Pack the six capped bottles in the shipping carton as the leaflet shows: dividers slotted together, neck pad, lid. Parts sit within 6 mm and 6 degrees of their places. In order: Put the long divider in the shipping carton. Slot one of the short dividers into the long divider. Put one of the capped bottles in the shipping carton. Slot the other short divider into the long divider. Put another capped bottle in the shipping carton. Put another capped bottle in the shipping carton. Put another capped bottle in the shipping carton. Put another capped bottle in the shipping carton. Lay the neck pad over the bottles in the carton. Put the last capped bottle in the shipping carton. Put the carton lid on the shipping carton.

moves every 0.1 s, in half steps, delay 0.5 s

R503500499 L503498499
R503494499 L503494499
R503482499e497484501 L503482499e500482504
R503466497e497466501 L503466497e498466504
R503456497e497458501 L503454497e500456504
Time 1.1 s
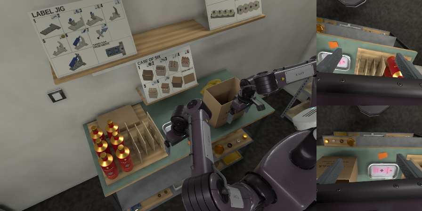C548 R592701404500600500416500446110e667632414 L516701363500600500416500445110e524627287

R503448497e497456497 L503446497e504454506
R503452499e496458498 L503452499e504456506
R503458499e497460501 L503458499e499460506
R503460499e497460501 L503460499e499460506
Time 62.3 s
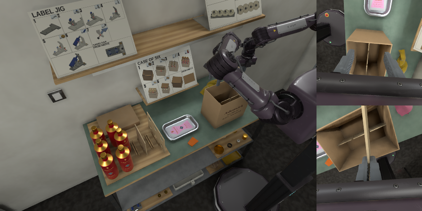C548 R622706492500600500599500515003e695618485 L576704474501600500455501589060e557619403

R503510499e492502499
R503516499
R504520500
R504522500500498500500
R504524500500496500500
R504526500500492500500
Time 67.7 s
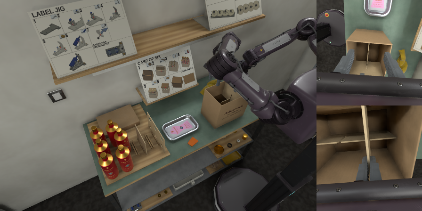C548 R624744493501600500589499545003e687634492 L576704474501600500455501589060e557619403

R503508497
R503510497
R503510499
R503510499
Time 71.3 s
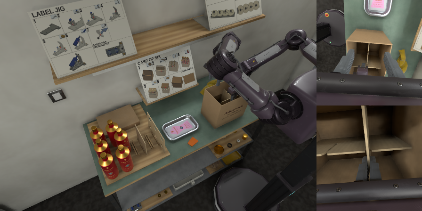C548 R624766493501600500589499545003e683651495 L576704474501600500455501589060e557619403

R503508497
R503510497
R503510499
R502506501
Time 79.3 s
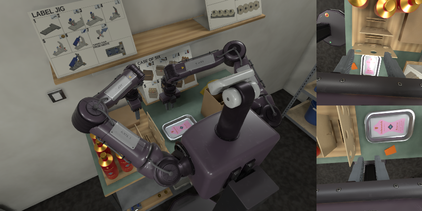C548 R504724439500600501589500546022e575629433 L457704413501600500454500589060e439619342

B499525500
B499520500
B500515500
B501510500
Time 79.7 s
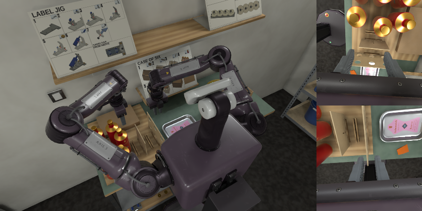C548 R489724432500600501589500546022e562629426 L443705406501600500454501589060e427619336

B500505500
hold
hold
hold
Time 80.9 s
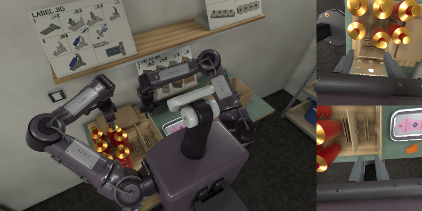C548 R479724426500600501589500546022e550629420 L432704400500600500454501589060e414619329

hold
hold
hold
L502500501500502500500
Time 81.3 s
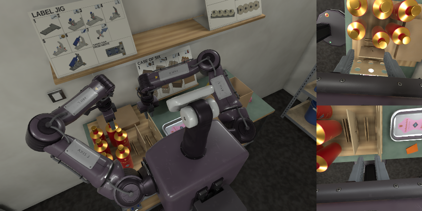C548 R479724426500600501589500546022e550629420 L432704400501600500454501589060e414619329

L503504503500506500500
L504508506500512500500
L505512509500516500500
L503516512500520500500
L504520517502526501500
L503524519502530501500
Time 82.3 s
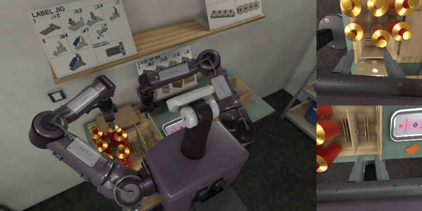C548 R479724426500600501589500546022e550629420 L432708403501600499467501595060e415620332

L505528519500532500500
L504528521500530500500
L502528520502530501500e507522529
L503532514502524501500e498532525
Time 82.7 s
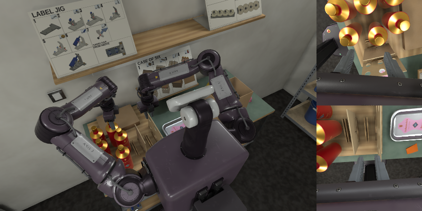C548 R479724426500600501589500546022e550629420 L432714408500600499492501600060e416621337

L502534510502518501500
L501534507502514501500
L504536502500510500500e498532519
L506536501
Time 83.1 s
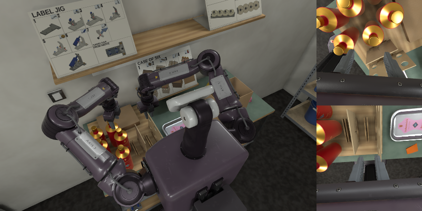C548 R479724426500600501589500546022e550629420 L432721413500600499517501599060e418625343

L504534500e496532516
L502526501
L501522498
L502514496
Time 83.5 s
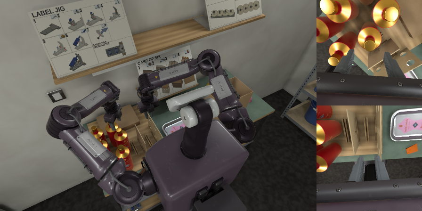C548 R479724426500600501589500546022e550629420 L432729416500600500531500595060e417630347

L502508496
hold
hold
hold
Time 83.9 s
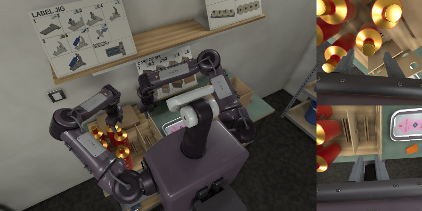C548 R479724427500600501589500546022e550629420 L432736416500600500531500595060e416636349

hold
hold
L503502497
L503504497
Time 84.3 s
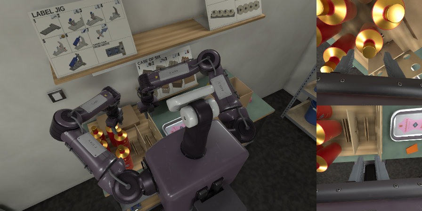C548 R479724426500600501589500546022e550629420 L432738416500600500531500595060e415637349

L503510497
L501518498
L501522498
L503522499
L503524497
L502524496
L503520497e499526508
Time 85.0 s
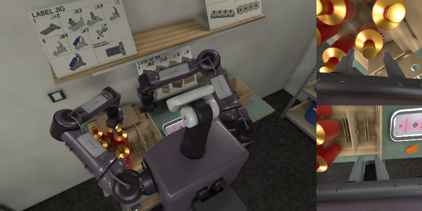C548 R479724426500600501589500546022e550629420 L432740416500600500531500595060e415639350

L505518498
L503512499
L503506499
hold
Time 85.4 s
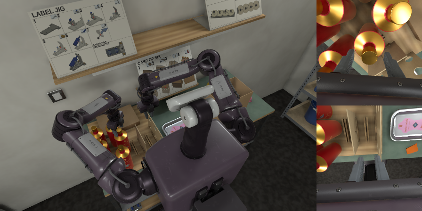C548 R479724427500600501589500546022e550629420 L432745416500600500531500595060e415641351

hold
hold
L501498498500500500460
L501498498500500500460
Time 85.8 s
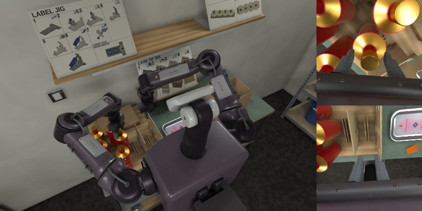C548 R479724426500600501589500546022e550629420 L432749416500600500531500595060e415645351

L502498496500500500460
hold
L503498499502500501460
L503498499502500501462
hold
L503498499500500500500
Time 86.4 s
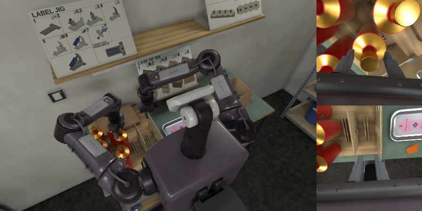C548 R479724426500600501589500546022e550629420 L432750416500600500531500595059e415645351

hold
hold
hold
hold
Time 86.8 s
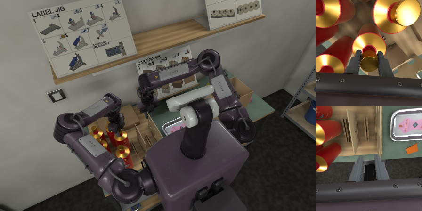C548 R479724426500600501589500546022e550629420 L432750416500600500531500595031e414645351

hold
L503494497
L503490497
L503484499
L503480499
L505478498
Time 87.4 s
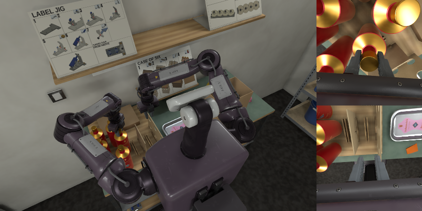C548 R479724426500600501589500546022e550629420 L432750416500600500531500595031e415645351

L505478498
L503480499
L501486498
hold
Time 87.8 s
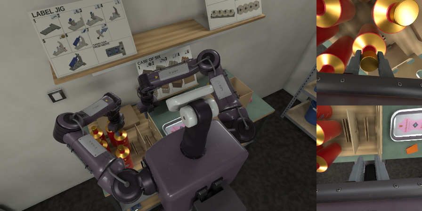C548 R479724427500600501589500546022e550629420 L432748416500600500531500595031e414645351

hold
hold
hold
hold
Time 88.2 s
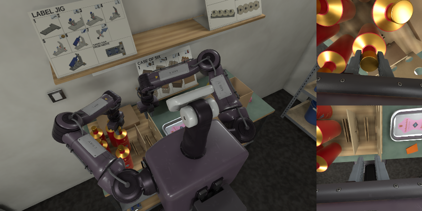C548 R479724426500600501589500546022e550629420 L432745416500600500531500595031e414643350

hold
L503488497
L503482497
L504474495
L507466494
L505454493
L505446493
L505440493
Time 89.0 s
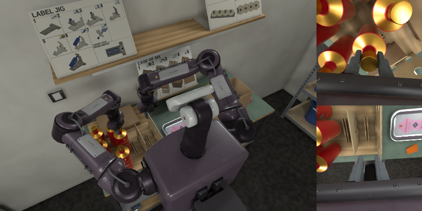C548 R479724427500600501589500546022e550629420 L432744416500600500531500595031e414642350

L503434493
L503430493
L502428494
L504426495e522456494
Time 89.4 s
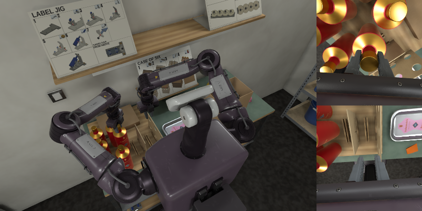C548 R479724427500600501589500546022e550629420 L433738415500600500531500595031e414639348

L506426496
L506424496e526454496
L505424498e533448494
L503424497e536450496
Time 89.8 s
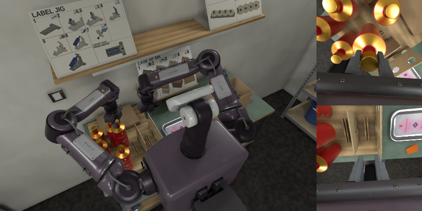C548 R479724426500600501589500546022e550629420 L433724414500600500531500595031e414633345

L503426497e537454494
L503426497
L502428494e535462493
L501436487e535460489
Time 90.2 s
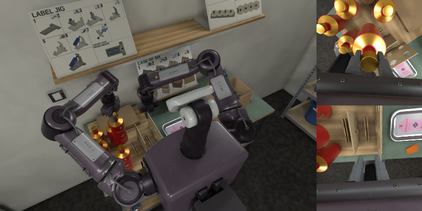C548 R479724426500600501589500546022e550629420 L433709414500600500531500595031e418623341

L498448480
R500502496 L495462472
R494508493 L491472466499500502500
R489514491 L490482457
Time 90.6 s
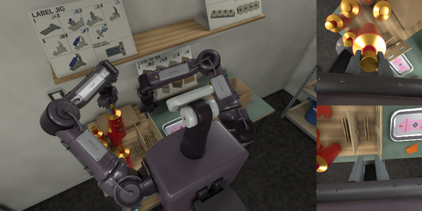C548 R479724427500600501589500546022e550629420 L433693413500600500531500595031e424613338

R482518490 L490490452
R477526488500502500500 L490494452
R472534484 L491496455
R468538484 L494496463e491500475
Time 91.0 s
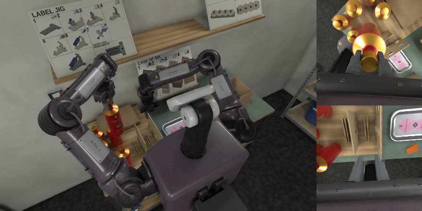C548 R479725426500600501589500546022e549629420 L433682410500600500531500595031e428606333

R467542486 L497496471
R473542486 L502494481
R479542489499502502500 L503494488
R484544491
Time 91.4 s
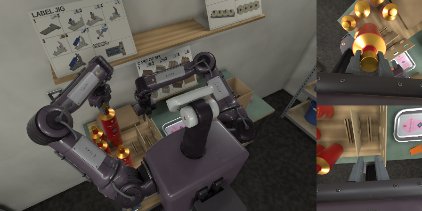C548 R474729425500600500589500546022e544632419 L430680400499600500531500595031e424606324

R490544493 L503496497
R495540496
R499540497
R502538496 L505494498
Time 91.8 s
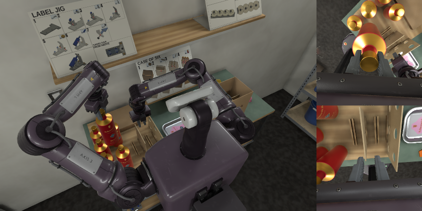C548 R466740421500600500589500546022e534641417 L428680393500600500531500595031e422606318

R503534499 L505494498
R504528500
R505522498
R503514499
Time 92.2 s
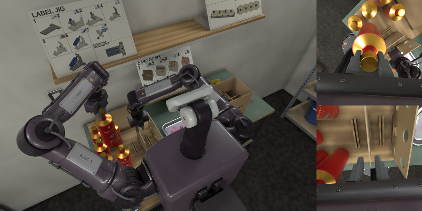C548 R463749420500600500589500545022e531646417 L428680393500600500531500595031e422606317

R503508499
hold
hold
hold
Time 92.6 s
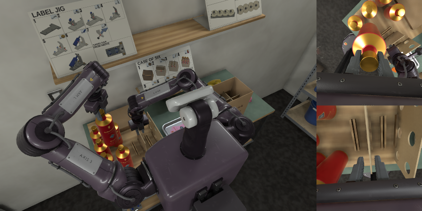C548 R463757420500600500589500545022e529651417 L428680393500600500531500595031e422606317

hold
hold
R505502498
R505506498
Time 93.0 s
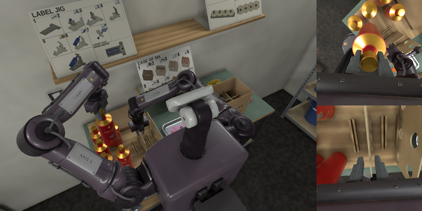C548 R463759420500600500589500545022e529653417 L428680393500600500531500595031e422606317

R503510497
R503514497
R504520500
R504524500
R505524498501500498500
R503522499
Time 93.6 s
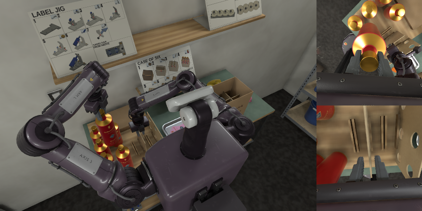C548 R463761420500600500589500545022e529654417 L428680393500600500531500595031e422606317

R503520497
R505518498
R504512500
R505506498e500520500
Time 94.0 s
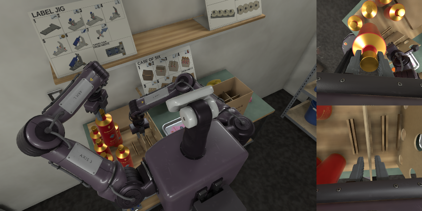C548 R463766420500600500589500545022e528656416 L428680393500600500531500595031e422606317

hold
hold
hold
R503498497500500500478
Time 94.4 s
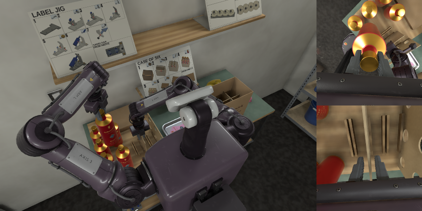C548 R463770420501600500589499545022e526659415 L428680393500600500531500595031e422606317

hold
hold
hold
hold
hold
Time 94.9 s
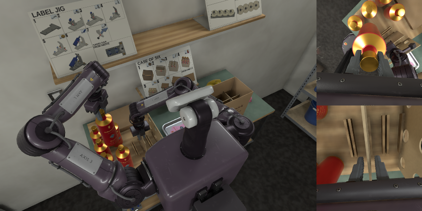C548 R463771420501600500589499545022e527662416 L428680393500600500531500595031e422606317

hold
hold
hold
hold
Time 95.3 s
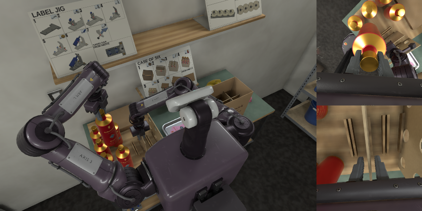C548 R463771420501600500589499545015e527662416 L428680393500600500531500595031e422606317

R505496498
R505492498
R504486500
R503482499
R503478497
R503472497
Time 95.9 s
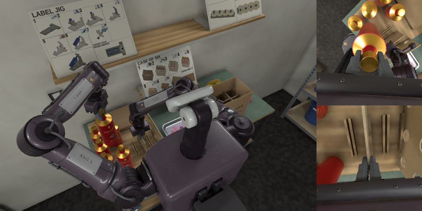C548 R463771420501600500589499545003e527662416 L428680393500600500531500595031e422606317

R504464500
R504458500
R505450498
R505442498
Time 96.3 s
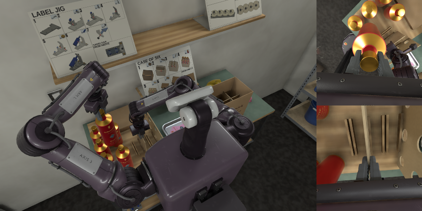C548 R463767420501600500589499545003e527659416 L428680393500600500531500595031e422606317

R505434498
R503428497
R505428498500502500500
R507426499500504500500e509458495
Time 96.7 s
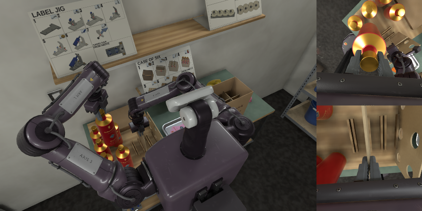C548 R463760420501600500589499545003e529656417 L428680393500600500531500595031e422606317

R506426496500506500500
R508426492500510500500
R510424491500514500500e511460489
R514424493500516500500e511446483
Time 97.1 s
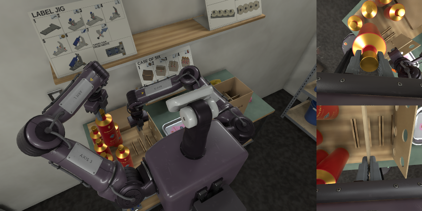C548 R464743420500600501590499544003e533645418 L428680393500600500531500595031e422606317

R517424492500518500500e514438478
R519426491500518500500e518446479
R520434489498518499500e516458483
R517440490498516499500e515460480
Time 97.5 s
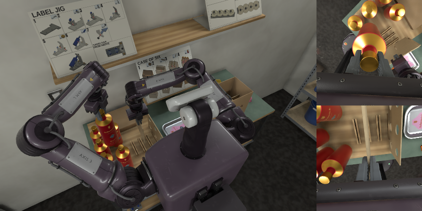C548 R464729419500600501592500539003e535638417 L428680393500600500531500595031e422606317

R515450491500514500500
R514464493500512500500
R511476494e507484490
R509484495500504500500
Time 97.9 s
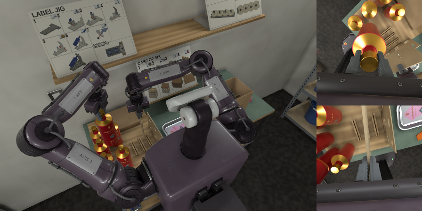C548 R467713418500600501597500526003e540625413 L428680393500600500531500595031e422606317

hold
R505498498
hold
hold
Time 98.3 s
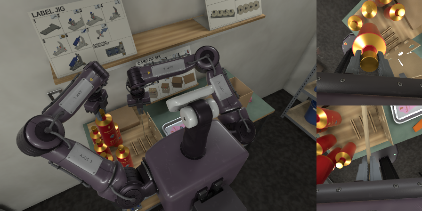C548 R470703416500600500599500516003e544618411 L428680393500600500531500595031e422606318

B500498500
B500494500
R507498499 B500488500
B500481500
B500474500
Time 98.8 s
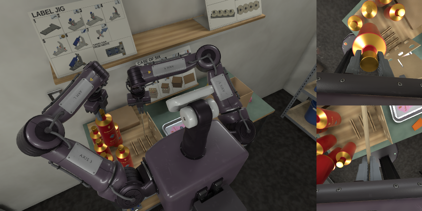C548 R470702416500600500599500515003e544616409 L428680393500600500531500595031e422606317

R510498502499500502500 B500468500
B500462500
B500457500
B500453500
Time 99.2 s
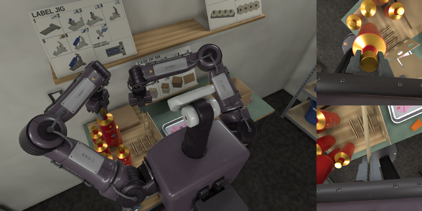C548 R474702418501600500599499515003e549616412 L431680395500600500531500595031e426606320

B499448501
B499444501
B500441500
B500439500
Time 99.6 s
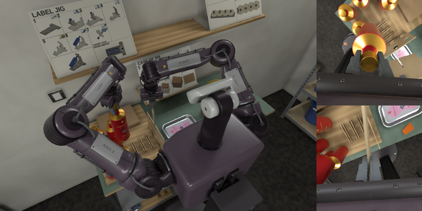C548 R487702425500600500599500515003e560616417 L445680402500600500531500595031e437606325

B500436500
B500435500
B500434500
B500434500
